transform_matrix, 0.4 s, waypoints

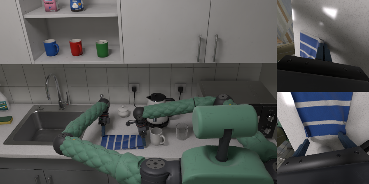R 660 334 944, 3 -6 -100, 98 22 1, 96. L 719 611 932, -52 0 -85, 85 0 -52, 2. Camera -633 254 2027, 87 7 -49, 6 -100 -3
right matrix: -0.214 0.976 0.026 0.660 0.974 0.215 -0.063 0.334 -0.067 0.012 -0.998 0.944; gripper: 0.096
left matrix: 0.003 0.854 -0.521 0.719 1.000 -0.003 0.001 0.611 -0.001 -0.521 -0.854 0.932; gripper: 0.002

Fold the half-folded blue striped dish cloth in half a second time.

right matrix: -0.214 0.976 0.028 0.660 0.974 0.216 -0.064 0.332 -0.069 0.013 -0.998 0.962
left matrix: 0.000 0.857 -0.515 0.718 1.000 0.001 0.001 0.611 0.002 -0.515 -0.857 0.933; gripper: 0.000
